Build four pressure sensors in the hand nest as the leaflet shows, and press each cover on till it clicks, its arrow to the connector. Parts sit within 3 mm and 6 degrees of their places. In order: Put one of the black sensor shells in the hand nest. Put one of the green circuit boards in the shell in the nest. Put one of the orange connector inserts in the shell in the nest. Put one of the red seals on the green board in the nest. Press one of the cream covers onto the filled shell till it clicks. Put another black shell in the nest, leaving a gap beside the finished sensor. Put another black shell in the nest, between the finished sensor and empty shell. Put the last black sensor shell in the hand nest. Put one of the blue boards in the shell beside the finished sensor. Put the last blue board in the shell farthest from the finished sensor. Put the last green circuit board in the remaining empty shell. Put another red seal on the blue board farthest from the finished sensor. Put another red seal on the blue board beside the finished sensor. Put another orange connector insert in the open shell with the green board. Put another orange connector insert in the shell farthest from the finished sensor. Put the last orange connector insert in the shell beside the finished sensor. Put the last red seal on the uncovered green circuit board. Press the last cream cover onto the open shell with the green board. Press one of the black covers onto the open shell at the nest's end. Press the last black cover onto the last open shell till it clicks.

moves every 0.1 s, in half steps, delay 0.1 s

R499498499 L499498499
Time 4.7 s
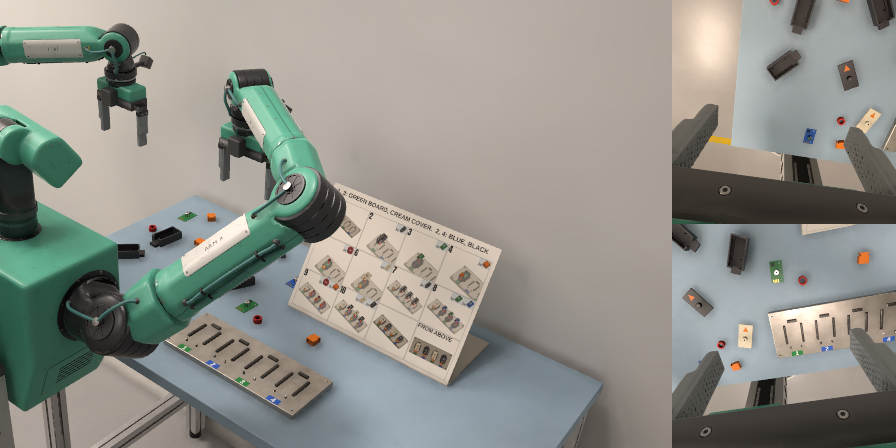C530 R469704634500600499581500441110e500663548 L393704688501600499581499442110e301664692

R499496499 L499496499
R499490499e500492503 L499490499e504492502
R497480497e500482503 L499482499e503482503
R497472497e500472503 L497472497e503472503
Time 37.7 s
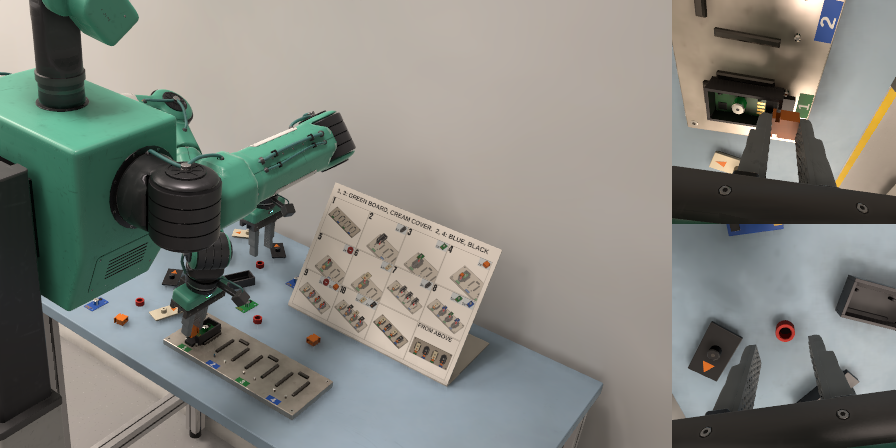C530 R474772684500600500441500419042e505664613 L445770599483598512441500419021e419683671

R499496499
R500496497 L497500500
hold
hold
hold
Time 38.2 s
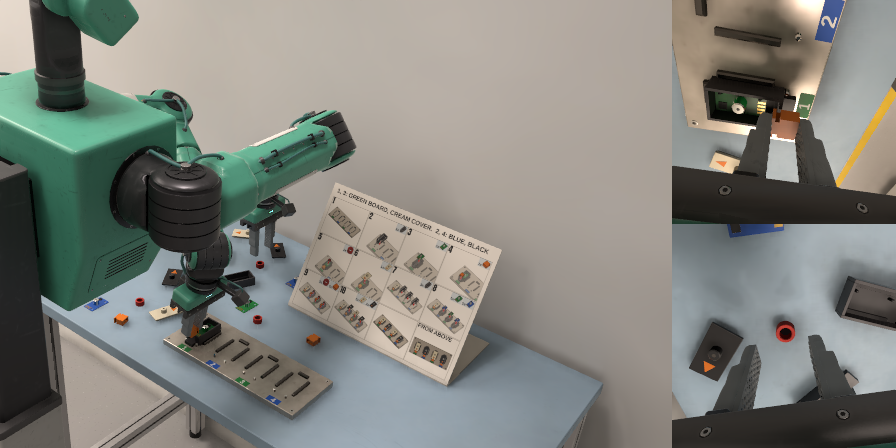C530 R474772683500600500441500419042e505663613 L445770600483598512441500419021e419683671

R497518497501502501500 L497502497500498500500
R496536496e499542496 L496506498
R496542496e499554493 L496508498500498500500
R499534499e494548497 L499508499
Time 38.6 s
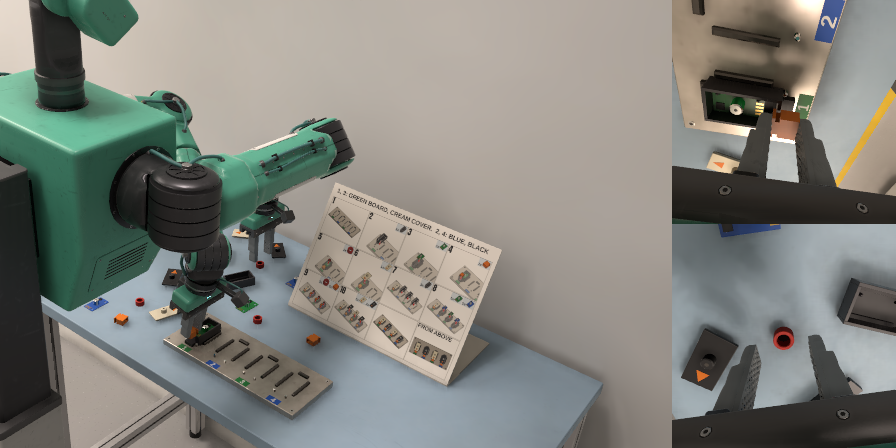C530 R474777683500600500441500420042e505667612 L445771600482598512442500419021e418684671

R500524497 L499510499
R499514499 L499512499
R499506499 L499512499
L499512499
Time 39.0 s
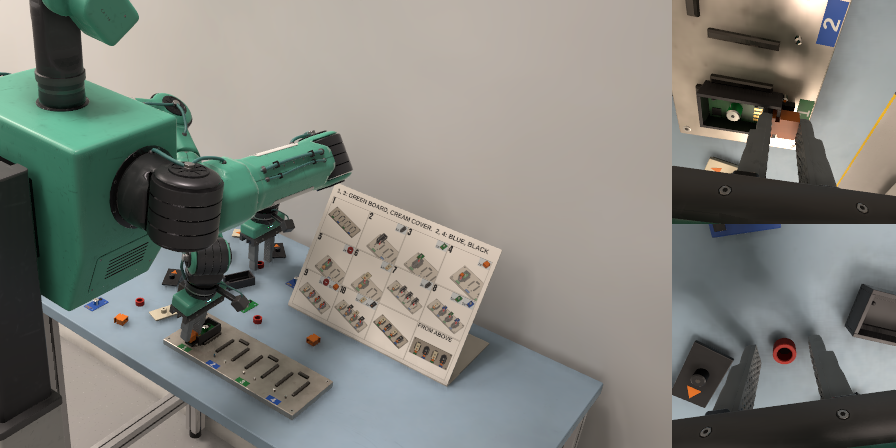C530 R474782683500600500441500420042e504673612 L445774600482598512442500418021e418685671

L499508499
hold
R499498499500500500476
hold
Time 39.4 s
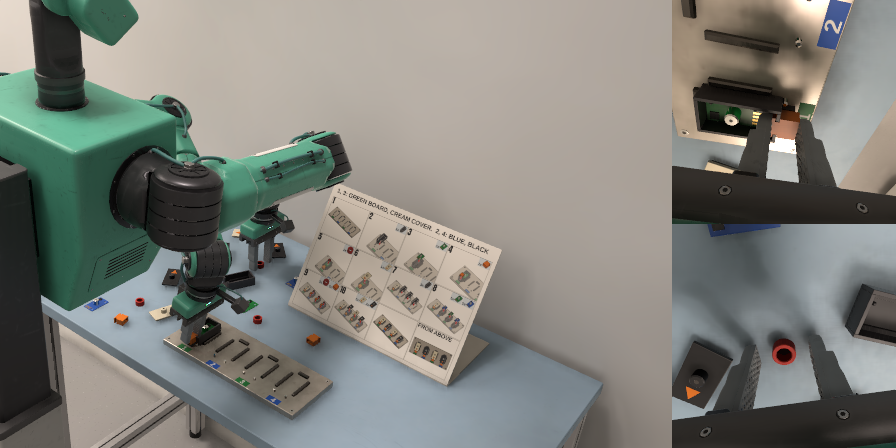C530 R474782683500600500441500419042e504674612 L445775600482598512442500418021e418686670

hold
hold
hold
hold
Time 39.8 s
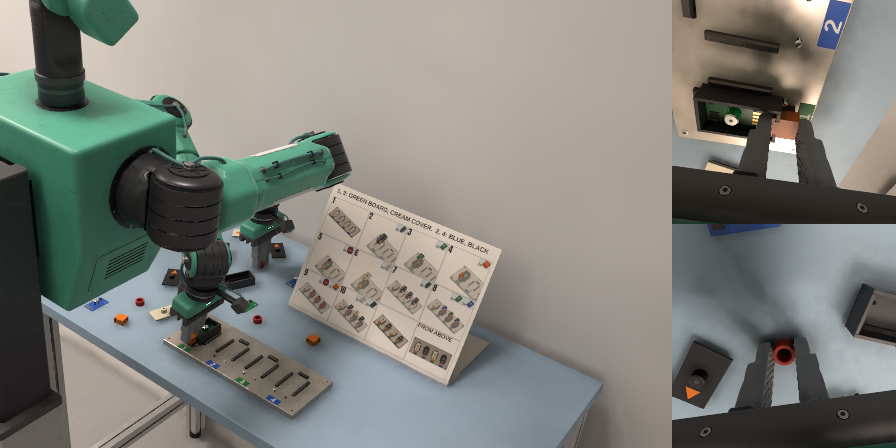C530 R474782683500600500441500420019e504674612 L445775600482598512442500418021e418686670

L499502499500500500510
L499502499500500500508
hold
hold
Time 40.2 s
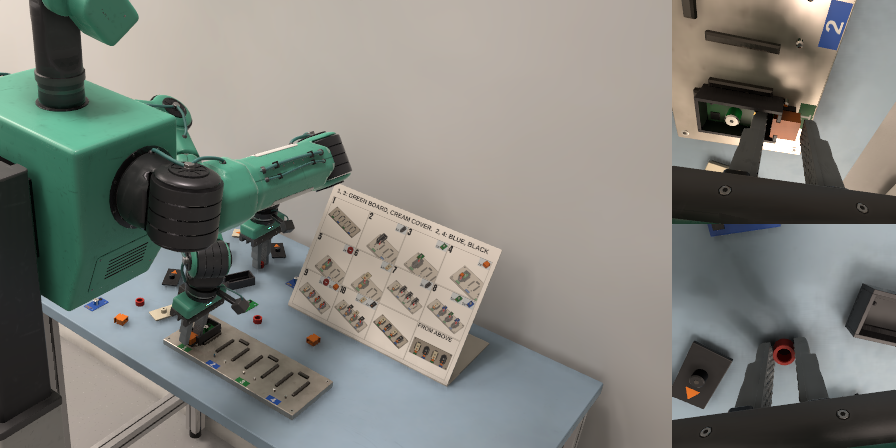C530 R474782683500600500441500420019e504674612 L445775600482598513442500418029e418686670

L497486497
L494458500499498499500
L480440522497490497500
L453440555497480494500
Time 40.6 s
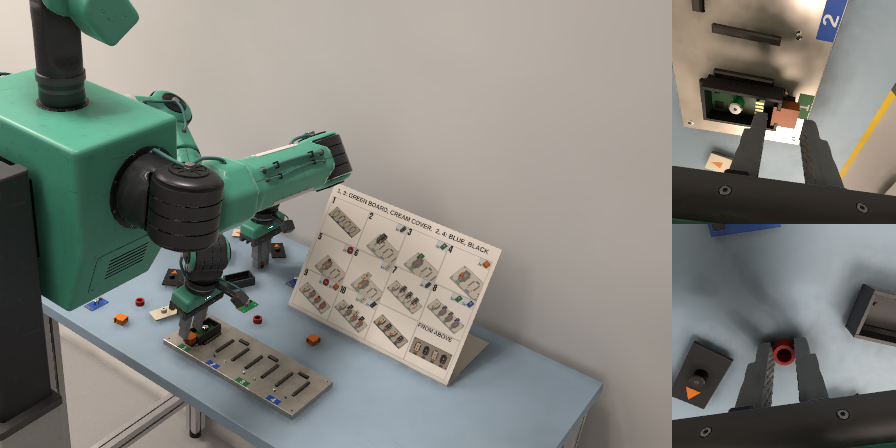C530 R474782683500600500441500420019e504674612 L444769600483598512443500418029e418684671

R497482497 L433452580496470493516
R496454496 L421464594496464490500
R491426479 L415472600495462489500
R482414446 L417474598496462490500
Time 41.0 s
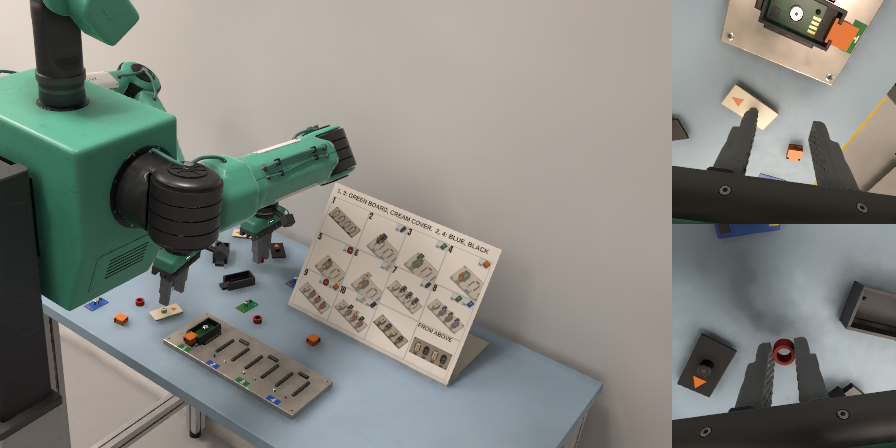C530 R474776683500600500441500420019e506670611 L430760618487599505463500407045e398675688

R474426412 L418474594497462489500
R466458383e543432467 L420474596499462490500
R462486367 L427478589499464490500
R461498363e539482466 L437480579500470492500
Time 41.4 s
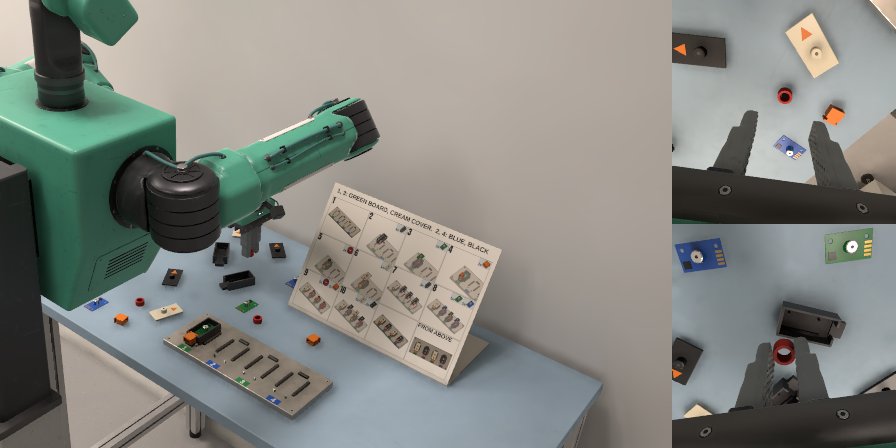C530 R468764663500600501441501420019e515654606 L413755639495600500490500400045e360667700

R461500363e541502464 L449484565502476493500
R462502365e536504468 L462488547502482496500
R464502363e536526466 L478492529501488499500e441496490
R462504365500500500500e533536468 L491496511e475500497
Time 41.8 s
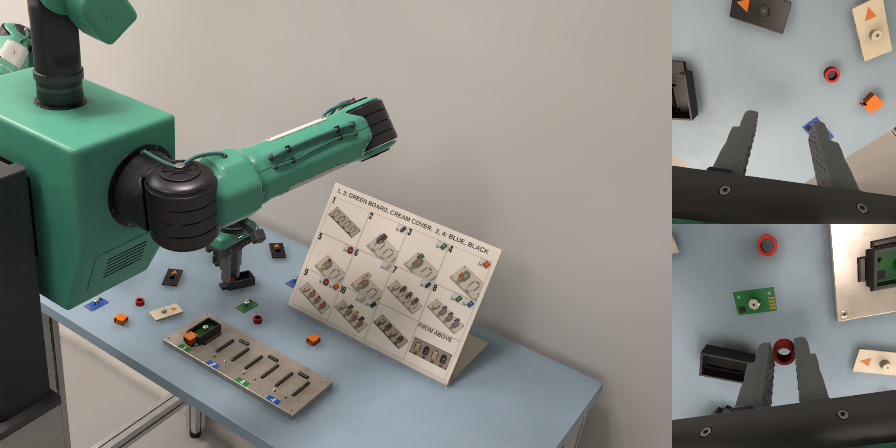C530 R460763635500600501441500420019e523650599 L403752652500600500507500400045e332662699

R465508376e523530478
R470512393
R478526422e509548489 L499500499500500500500
R486536459e509562486
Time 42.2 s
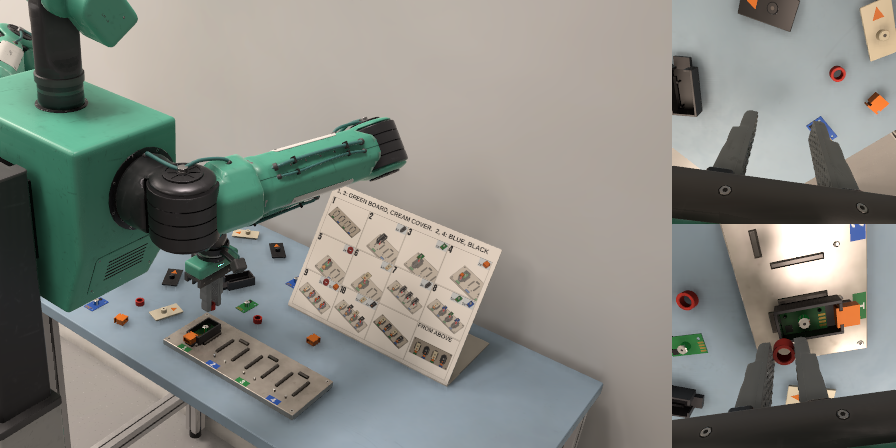C530 R453766611499600501441501419019e528657594 L402752653500600500508500400045e329662698

R496532484e507554485 L500500497
R500516494e506530489
Re502508496
hold
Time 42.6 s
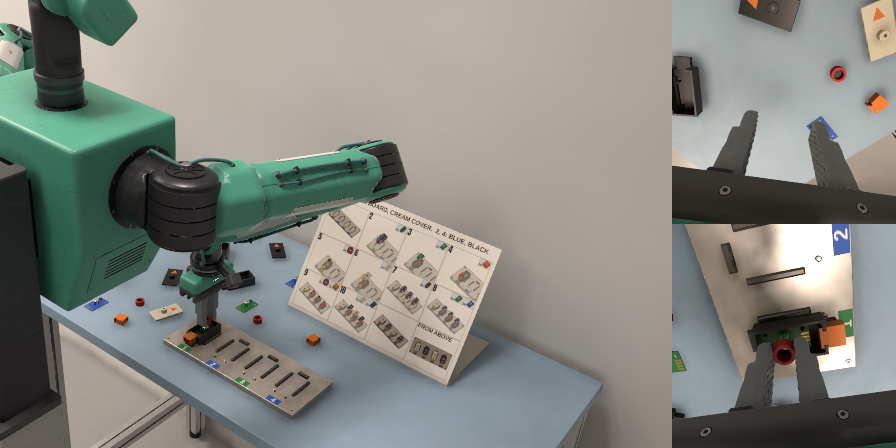C530 R452771608500600501441500420019e529667591 L402752653500600500508500400045e329662698

hold
hold
R500500497
R500502497
R497504497499498499500
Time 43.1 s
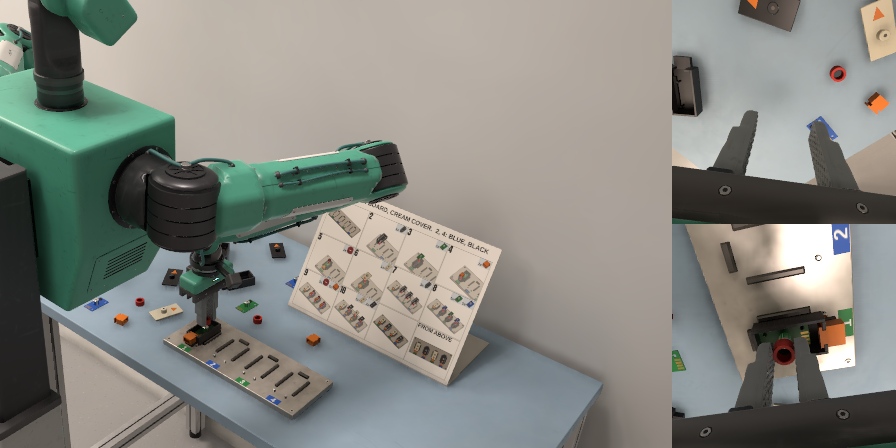C530 R451771608500600501441500419019e529667591 L402752653500600500508500400045e329662698

R497506497
R497508497500498500500
R500510497
R500510497
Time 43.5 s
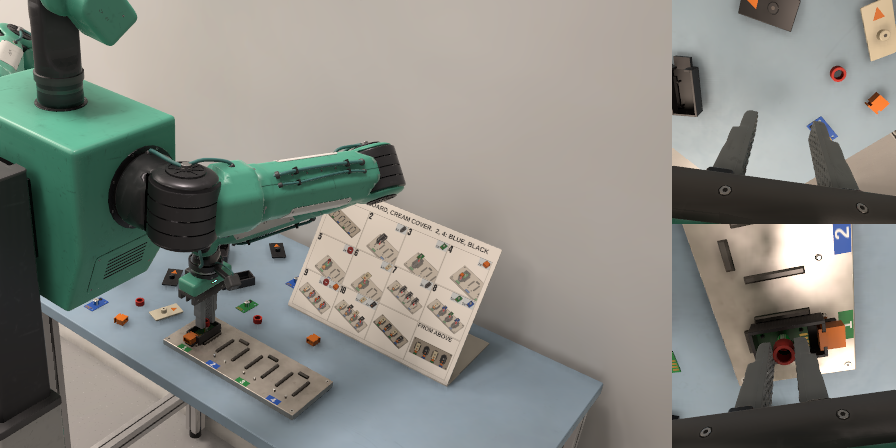C530 R451773608500600500442500419019e529669592 L402752653500600500508500400045e329662698

R500512497
R500512497
R500512497
R500510497e506520489
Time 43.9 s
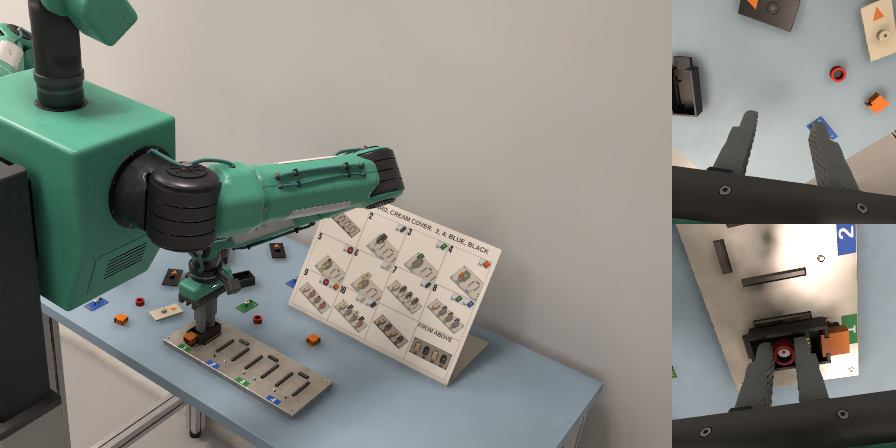C530 R451775608500600500442500419019e528671592 L402752653500600500508500400045e329662698

hold
hold
hold
hold
R500500497500500500508
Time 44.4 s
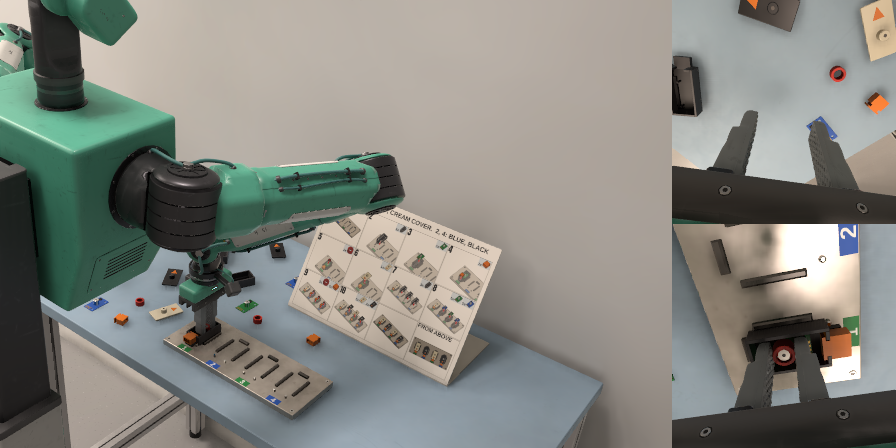C530 R451776608500600500442500419019e529673591 L402752653500600500508500400045e329662698

hold
hold
hold
R501486499 L512500510500492500490
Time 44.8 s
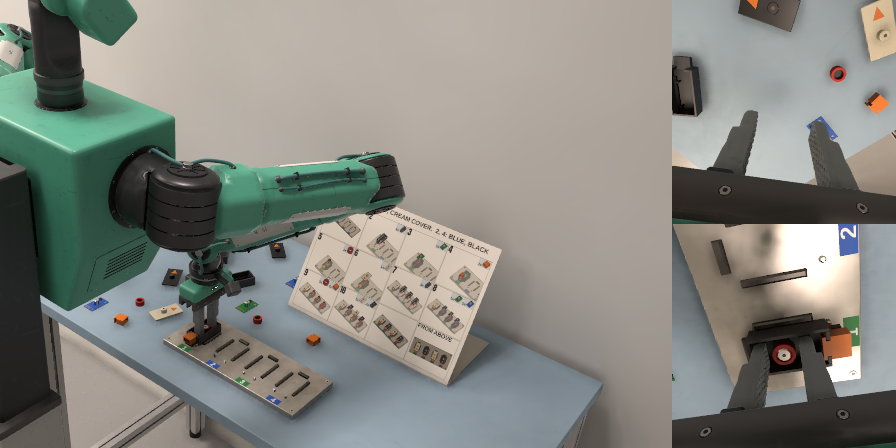C530 R451776608500600500442500419027e529673591 L402752653500600500508500400045e329662698

R503462497 L532502531500478500500
R522442506500508500500 L555506555500464500500
R555438520500520500500 L576510577500450500500
R584446533500530500518e548440440 L590512591501442499500
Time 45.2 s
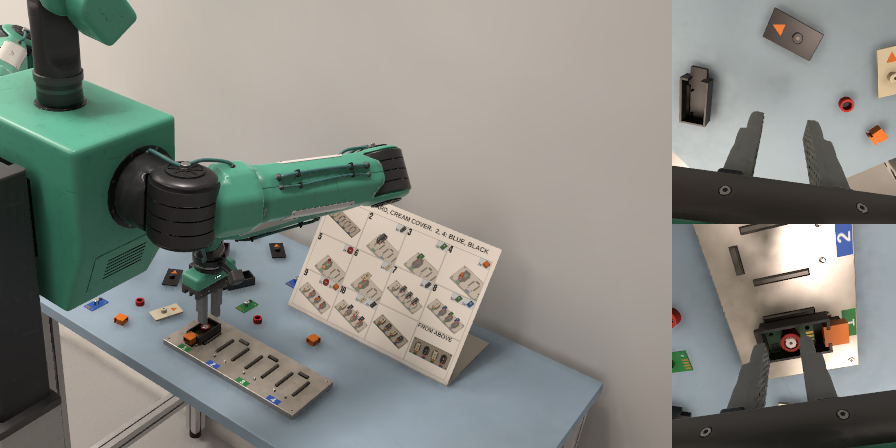C530 R454768609500600500438500421027e531668589 L410753662500600499527499404035e332662699

R604460539500536500500e548444432 L594512596503440500500
R612468542500538500500e546454426 L595512597501438501500
R612472542500540500500e536470433 L594512596500438500500
R609472542500540500500e528478440 L594510596501438499500
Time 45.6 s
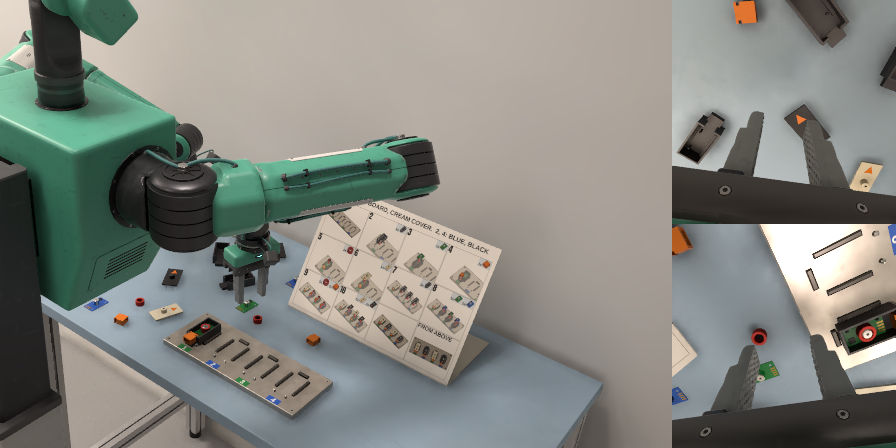C530 R476760618500600500420500440045e541657575 L431756683499600499567500425035e345665700

R606474542500538500500e524478447 L594512599503438497500
R598476539501534499500e517484459 L594514599501438499500
R585478535501530499500e512488469 L592514597501438499500
R569482526500524500500 L584520588503444500500
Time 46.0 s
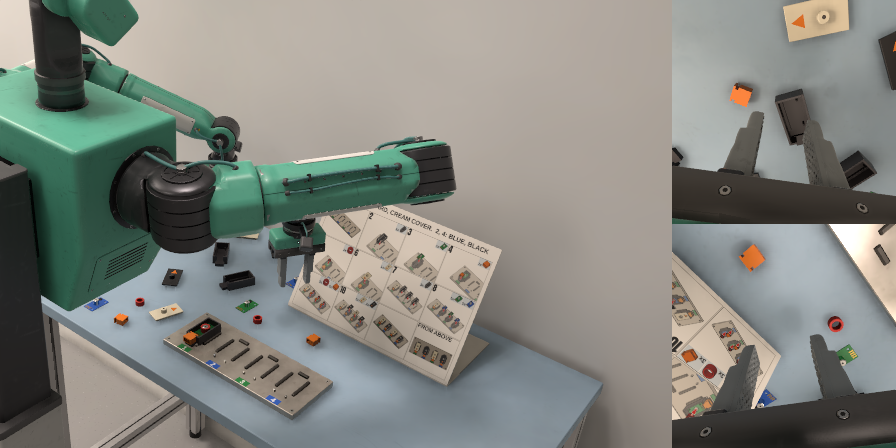C530 R498755627500600500407500464045e546652563 L451759704500600499593500462035e361669700

R550488518500518500500 L570528574503452500500
R531490512500512500500 L548534551501466499500
R511494503 L522538526503484497500
R500496500501502499500 L504534510504494499500
